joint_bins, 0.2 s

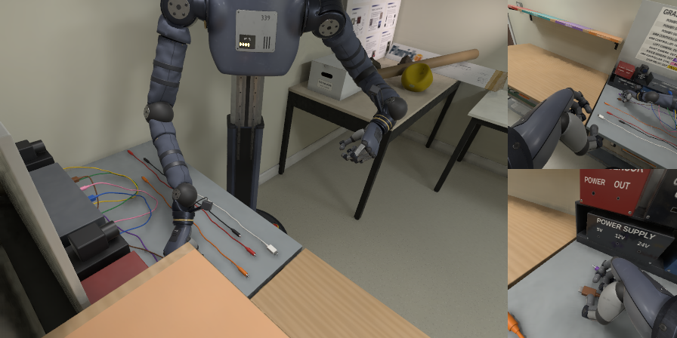R joints 12 17 -34 65 -16 -30 97, 565 -186 20, 30 40 -86, 80 -60 0, 14, tips 17 26 106, 17 66 107, 6 43 73, -10 40 65, -22 39 59. L joints -29 43 17 119 94 -56 2, 359 253 294, -12 -75 -65, -99 16 -1, 13, tips 17 -27 107, 17 -67 108, 6 -44 74, -10 -40 66, -21 -39 60. Torso joints 883. Base. Camera 1105 -101 786, -80 10 -59, 8 99 6

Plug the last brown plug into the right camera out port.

129 128 128 124 128 132 128 39 128 128 128 128 130 129 128 128 128 128 128 129 128 128 129 128 128 128 128 128 128 128 35 128 128 128 128 128 128 128 128 128 128 128 128 128 128 128 128 128 128 128
